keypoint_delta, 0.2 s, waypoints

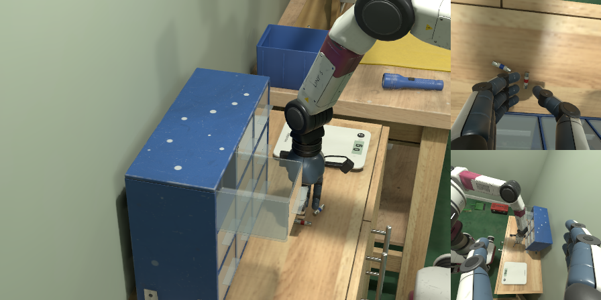R 302 328 1473, -35 57 -75, -93 -32 19, 126, tips 0 -75 145, 23 74 147, 0 74 147, -23 74 147. L 155 992 1251, 0 100 0, -26 0 -96, 21, tips 0 20 145, 23 -18 147, 0 -18 147, -23 -18 147. Camera 1040, -1 56 83, 100 1 0

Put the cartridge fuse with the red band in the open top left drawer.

R500500500 L500519500500501500500501500t500500500i500500500m500500500r500499500
